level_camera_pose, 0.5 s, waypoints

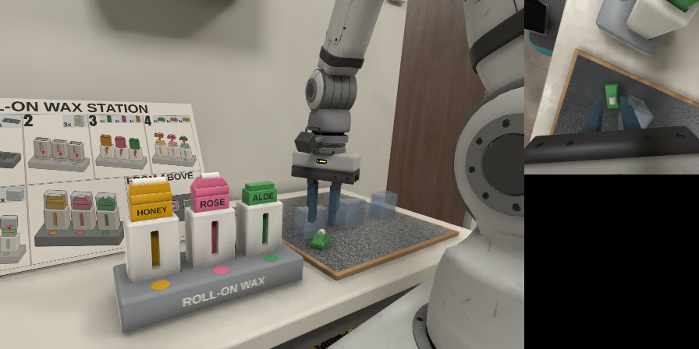R 115 193 545, 0 100 0, -88 0 48, 26. Camera 261, 1 21 98, 100 -3 0
R529548386500600500412500548026

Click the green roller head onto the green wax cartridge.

R529556388
